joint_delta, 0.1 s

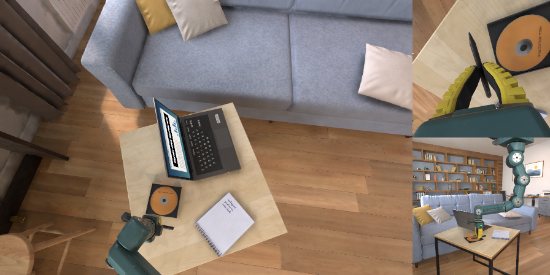R joints -61 -23 22 83 0 -83 -25, 178 197 654, 0 0 -100, 100 -7 0, 8. Torso joints 303. Base. Camera 256 6 1474, 36 4 -93, 11 -99 0

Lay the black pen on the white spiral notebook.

R526474503521500502474494 B500500500
